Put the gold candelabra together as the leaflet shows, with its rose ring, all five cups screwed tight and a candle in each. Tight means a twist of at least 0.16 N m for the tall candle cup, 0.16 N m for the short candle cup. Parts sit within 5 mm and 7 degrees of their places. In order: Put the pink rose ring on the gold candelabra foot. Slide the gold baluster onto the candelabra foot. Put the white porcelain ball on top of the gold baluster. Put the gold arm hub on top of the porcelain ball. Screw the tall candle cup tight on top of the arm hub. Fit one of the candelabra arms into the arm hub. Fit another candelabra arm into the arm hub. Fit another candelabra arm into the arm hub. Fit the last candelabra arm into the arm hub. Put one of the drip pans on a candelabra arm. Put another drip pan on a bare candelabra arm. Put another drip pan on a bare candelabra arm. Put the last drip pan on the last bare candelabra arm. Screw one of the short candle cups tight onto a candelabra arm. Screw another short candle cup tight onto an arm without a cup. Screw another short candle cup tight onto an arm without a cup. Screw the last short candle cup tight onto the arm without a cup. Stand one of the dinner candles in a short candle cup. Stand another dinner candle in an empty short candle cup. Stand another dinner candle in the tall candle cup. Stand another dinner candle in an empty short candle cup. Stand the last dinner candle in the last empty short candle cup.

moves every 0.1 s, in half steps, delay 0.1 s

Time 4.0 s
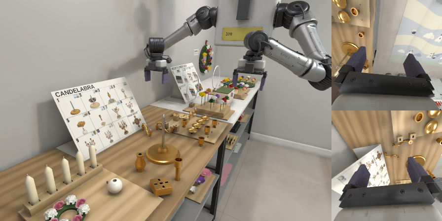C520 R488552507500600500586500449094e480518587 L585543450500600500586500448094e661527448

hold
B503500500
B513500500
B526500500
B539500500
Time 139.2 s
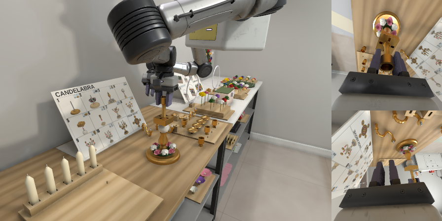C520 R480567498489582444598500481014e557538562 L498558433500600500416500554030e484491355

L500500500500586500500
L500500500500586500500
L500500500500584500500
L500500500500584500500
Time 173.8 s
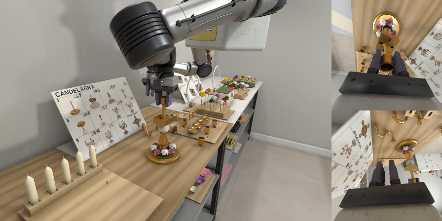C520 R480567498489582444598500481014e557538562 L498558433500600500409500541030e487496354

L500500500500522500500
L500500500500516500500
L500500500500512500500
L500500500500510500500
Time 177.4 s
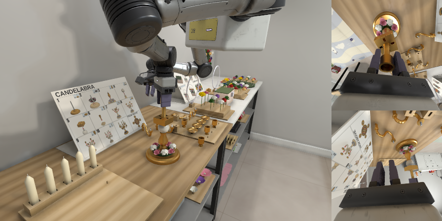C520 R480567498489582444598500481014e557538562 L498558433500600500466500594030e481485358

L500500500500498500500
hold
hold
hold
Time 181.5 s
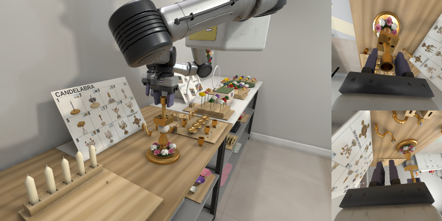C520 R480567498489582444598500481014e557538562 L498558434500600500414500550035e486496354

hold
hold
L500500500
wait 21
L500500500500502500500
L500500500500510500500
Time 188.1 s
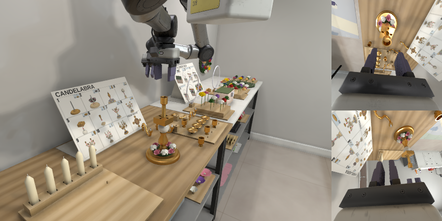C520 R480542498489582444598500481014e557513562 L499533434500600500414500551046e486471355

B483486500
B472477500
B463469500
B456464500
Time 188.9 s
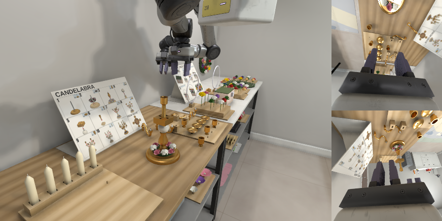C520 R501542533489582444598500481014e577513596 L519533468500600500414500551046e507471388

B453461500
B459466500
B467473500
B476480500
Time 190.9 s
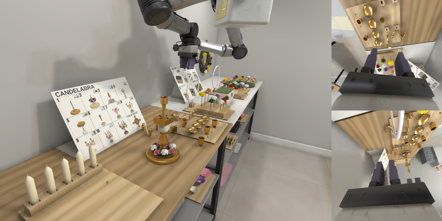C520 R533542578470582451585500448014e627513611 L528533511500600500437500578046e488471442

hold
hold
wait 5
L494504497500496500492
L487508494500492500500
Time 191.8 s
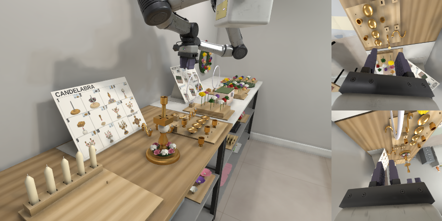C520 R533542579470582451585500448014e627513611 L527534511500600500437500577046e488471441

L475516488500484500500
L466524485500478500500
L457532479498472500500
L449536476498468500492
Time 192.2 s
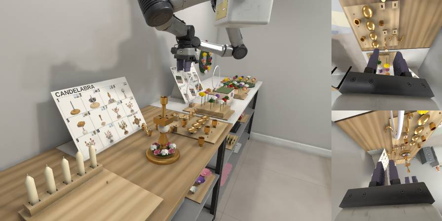C520 R533542579470582451585500448014e627513611 L521538508500600500426501568038e490472435

L447538474498466500500
L447538474500466500500
L447536474500466500500
L445536474498466500500
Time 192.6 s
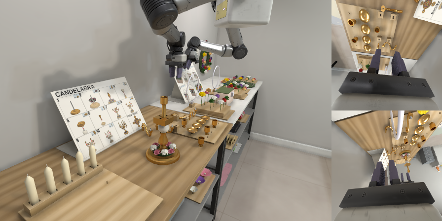C520 R533542579470582451585500448014e627513611 L510546503501600499412501548030e494475427

L445536476498466500500
L447538476498466500503
L447538476500466500500
L447538474500466502500
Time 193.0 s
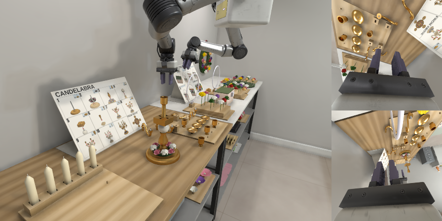C520 R533542579470582451585500448014e627513611 L499554498502600498403502525033e497478423

L447538474498466502495
L449538476498466500500
L449536476500466500500e507510497
L451538477500466500500
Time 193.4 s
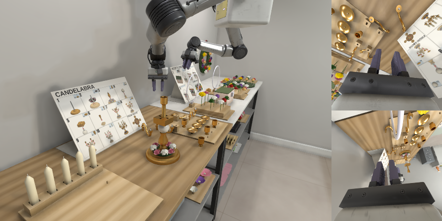C520 R533542579470582451585500448014e627513611 L489561493503600498400503501028e499481421

L455544477498466500500
L460548480498466500500
L466554481498466500500
L470556482500466502500
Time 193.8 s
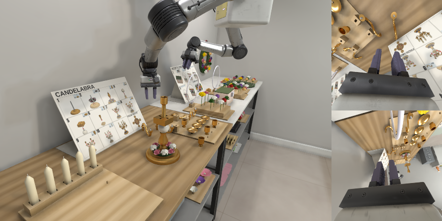C520 R533542579470582451585500448014e627513611 L480571489504600497403503477028e501485422

L478562483500466500500
L482564485500466500500
L484566487498468500500
L484564487498470502500
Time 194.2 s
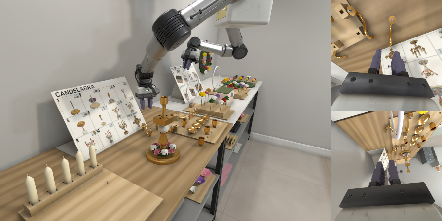C520 R533542579470582451585500448014e627513611 L476584485505600498411503455028e504493425

L489562492500482502500e510530528
L495558495
L498544498500500500500
L502528498
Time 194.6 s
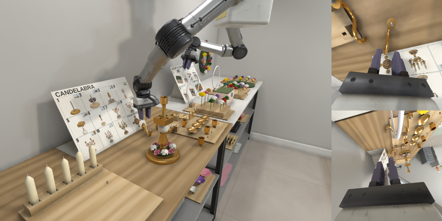C520 R533542579470582451585500448014e627513611 L474596484505600498415503447028e506499431

hold
hold
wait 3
L500504500
L500506502
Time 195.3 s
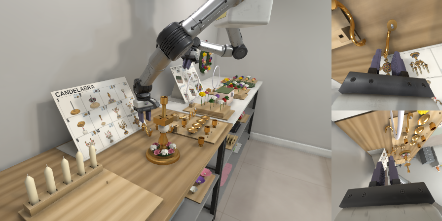C520 R533542579470582451585500448014e627513611 L475597484505600498415503448028e507500432

L500510502
L500514502
L500520500
L500522502
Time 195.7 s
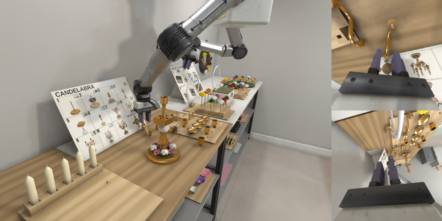C520 R533542579470582451585500448014e627513611 L475600484505600498415503448028e508501434

L500522502500500502500
L500522502
L502522498
L500518498
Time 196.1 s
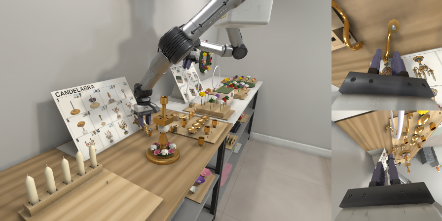C520 R533542579470582451585500448014e627513611 L475604484504600497415502447028e509504437

L500512500
hold
L500504500
hold
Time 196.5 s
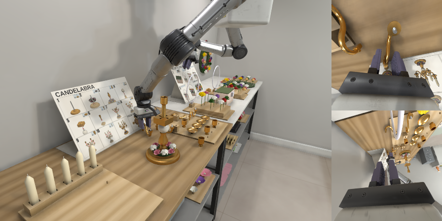C520 R533542579470582451585500448014e627513611 L475607484504600497415502448028e510505438

hold
hold
hold
L500500500500500500472
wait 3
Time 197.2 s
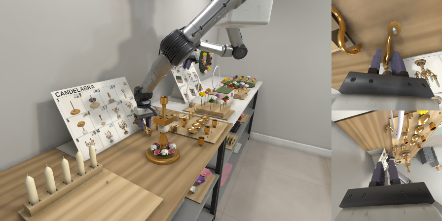C520 R533542579470582451585500448014e627513611 L475607484504600497415502448022e510505438

hold
hold
hold
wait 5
L500492500
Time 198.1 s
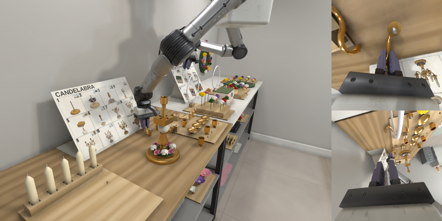C520 R533542579470582451585500448014e627513611 L475607484504600497415502448009e510505438

L500484500
L498470498
L500458500
L498446498e483466467
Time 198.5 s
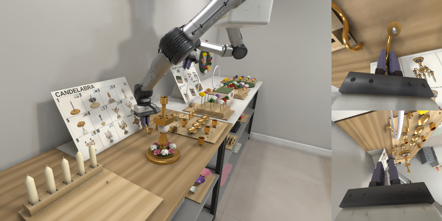C520 R533542579470582451585500448014e627513611 L475601484503600497415502448009e508502434

L499440494
L496438485500506498500
L497440477500514498500
L496444469500522500500
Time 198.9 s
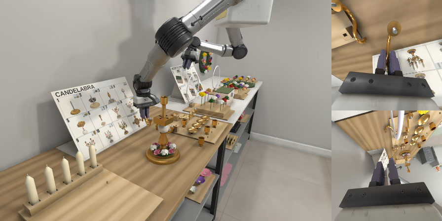C520 R533542579470582451585500448014e627513611 L474589482504600498413502451009e505495426

L493448465502524500500
L491450462502524500500
L492450460500524500500
L494450461500526500500e496456459
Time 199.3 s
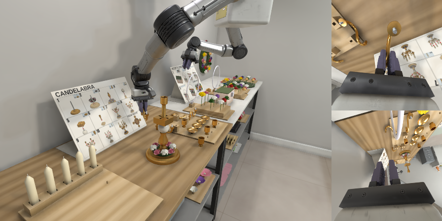C520 R533542579470582451585500448014e627513611 L473578474503600498406502467009e505487416

L494452459500526500500
L492450460502524500500
L494450461500524500500
L494450459500524500500
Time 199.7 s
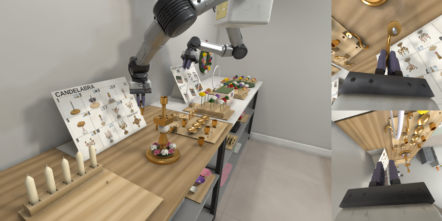C520 R533542579470582451585500448014e627513611 L471568466502600498401502484009e505478407

L494454457500526500500
L495460451502526500500
L500466447502526498500
L501474441500526500500
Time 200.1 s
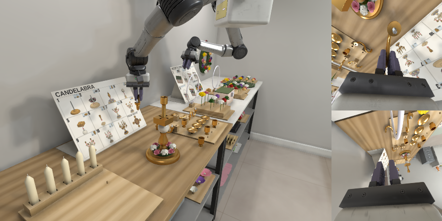C520 R533542579470582451585500448014e627513611 L471560456502600499400502503009e509471399

L503482440500526500500
L503490438502526500500e524474463
L505494436502526500500
L505494436500524500500
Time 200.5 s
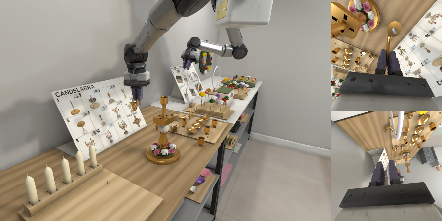C520 R533542579470582451585500448014e627514611 L471557444501600499402501522009e514466391

L507494436500524500500
L513496439500526500500
L521498440500528500500
L534502448500528500500
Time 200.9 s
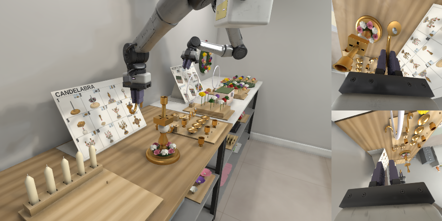C520 R533542579470582451585500448014e627514611 L474556431501600499408501539009e521463384

L545506458502526500500
L554508465502526500500
L555512472502524500500
L551516483500518500500
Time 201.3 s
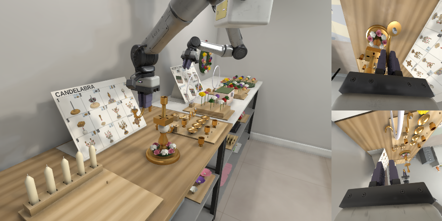C520 R533542579470582451585500448014e627514611 L484558423501600500417500556009e530461378

L543520494500510500500e516498490
L530516502
L518512503
hold
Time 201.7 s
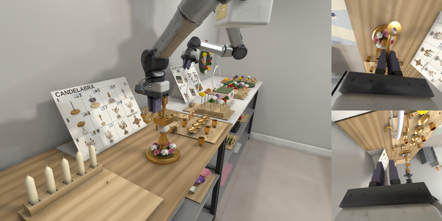C520 R533542579470582451585500448014e627514611 L491561423501600500419500559009e532462377

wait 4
L500500500
L500500502
L500502502
L499504504500502502500
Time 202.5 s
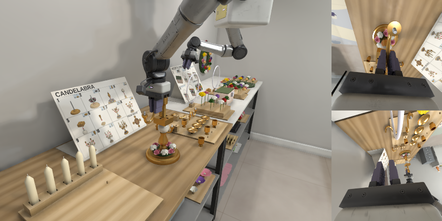C520 R533542579470582451585500448014e627514611 L491562423501600500419500559009e532462377

L500504502
L502504502
L502506500
L500508500
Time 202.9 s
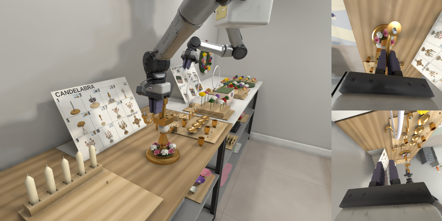C520 R533542579470582451585500448014e627514611 L491563424500600500420500560009e531463377

L500506500
L500506502
L500506500
L500508500
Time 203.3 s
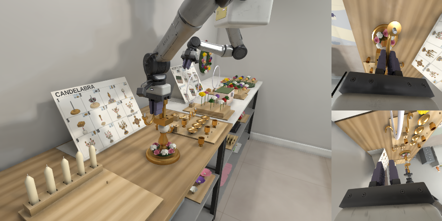C520 R533542579470582451585500448014e627514611 L491564424500600500420500560009e531463378

L500508500
L500506502
L500506502
L500506500
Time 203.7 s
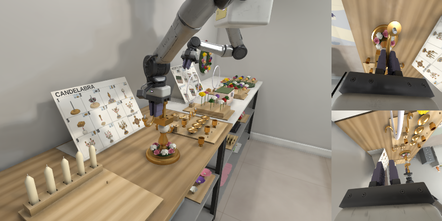C520 R533542579470582451585500448014e627514611 L491566424500600500420500560009e530464378

L500506500
L500506500
L500506502
L500508502
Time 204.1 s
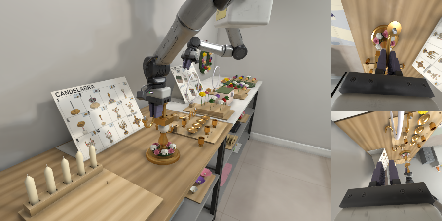C520 R533542579470582451585500448014e627514611 L491567424500600500420500560009e530465378

L500508502
L500508500
L500500500
hold
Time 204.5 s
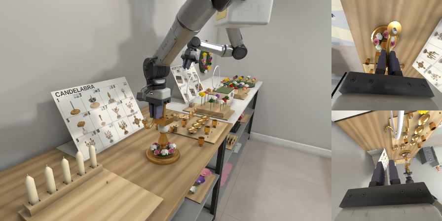C520 R533542579470582451585500448014e627514611 L491567424500600500420500560009e530465379

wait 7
L500502500
L500504500
hold
L500506500
L500508500
hold
L500510500
L500512500
hold
L500514500
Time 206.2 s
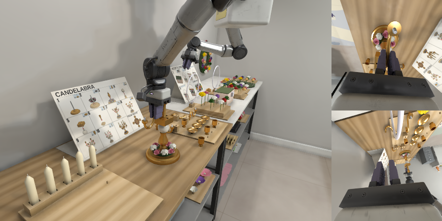C520 R533542578470582451585500448014e627514611 L491568424500600500420500560009e530465379

L500516500
L500500502
hold
hold
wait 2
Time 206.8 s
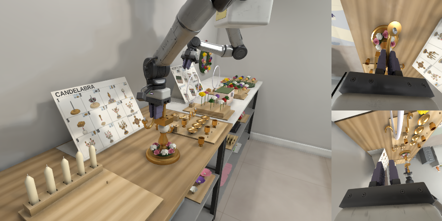C520 R533542579470582451585500448014e627514611 L491567424500600500420500560009e530465379

hold
L500500500
L500504500
L500510500
L500516500
L500518500
L500520500
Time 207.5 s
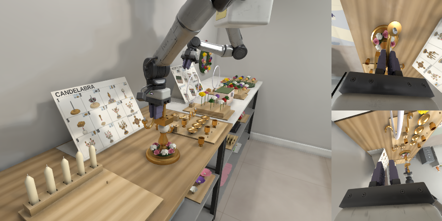C520 R533542578470582451585500448014e627514611 L491568424500600500420500560009e530465379

hold
hold
L500522498
hold
L500520498
hold
hold
hold
hold
hold
hold
L500522498
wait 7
L500508500500500500500
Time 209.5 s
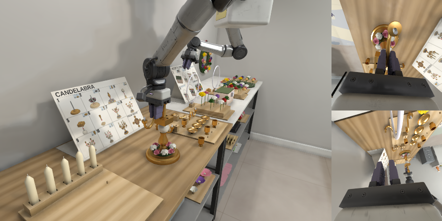C520 R533542578470582451585500448014e627514611 L491568424500600501420499560009e530465379

L500514498498498500500
L500512498
L500510498
L500506498
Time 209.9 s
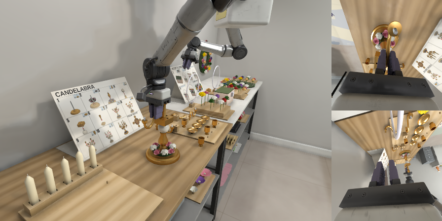C520 R533542578470582451585500448014e627514611 L491568424500600501420500560009e530465378

L500504498
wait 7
L500506500498500502500
hold
L500508500498500502500
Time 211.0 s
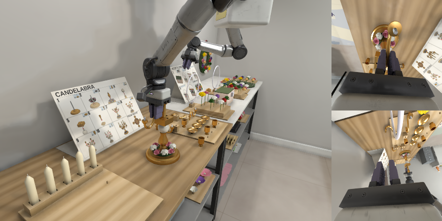C520 R533542578470582451585500448014e627514611 L491568424500600500420500560009e530465379

L500510498495500503500
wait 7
L502512498
L502514498
L502516498
hold
L502518498
L504520499
hold
hold
hold
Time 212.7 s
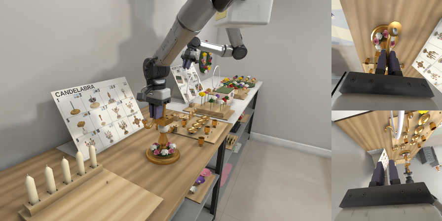C520 R533542578470582451585500448014e627514611 L491568424500600501420499560009e530466379

hold
hold
hold
hold
hold
L502522498
L502524498
hold
L502526498
hold
hold
hold
hold
hold
hold
hold
L502528498
L502530498
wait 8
L504528499
L504524499
L504522499
L504518499
L504516499496500501500
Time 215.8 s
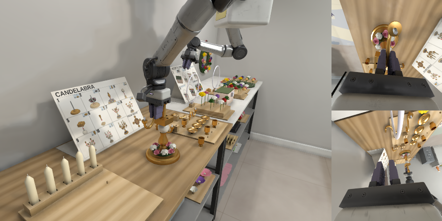C520 R533542578470582451585500448014e627514611 L491568424500600501420499560009e530466378

L506512499
L506510499
L506506499
hold
